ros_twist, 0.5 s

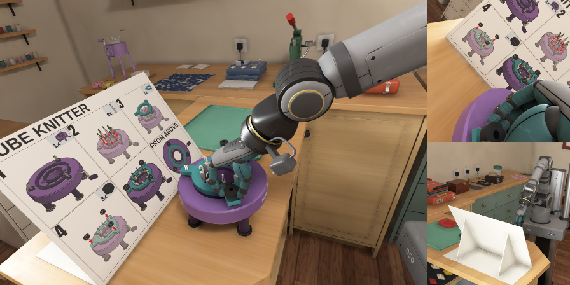R 507 -20 122, 0 0 -100, 98 -18 0, 20, tips 13 23 104, 18 55 105, 3 56 105. Base. Camera 439 299 425, 23 -82 -52, -97 -20 -11

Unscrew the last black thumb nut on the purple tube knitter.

twist: {linear: {x: -0.002, y: 0.000, z: 0.001}, angular: {x: 0.01, y: 0.01, z: 1.28}}
gripper: {position: 0.005}
thumb: {thumb_x: 0.000, thumb_y: 0.008, thumb_z: -0.004}
index: {index_x: 0.001, index_y: -0.005, index_z: -0.001}
middle: {middle_x: 0.001, middle_y: -0.004, middle_z: -0.001}
cmd_vel: {linear: {x: 0.000, y: 0.000}, angular: {z: 0.000}}
